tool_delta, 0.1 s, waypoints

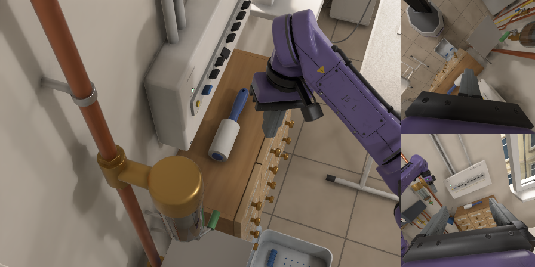R 558 841 676, -96 7 26, 27 25 93, 94. L 76 826 513, -17 97 -17, -96 -20 -18, 0. Camera 2233, -5 85 52, 100 6 0

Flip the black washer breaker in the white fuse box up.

R500499500 L479493511484507517500
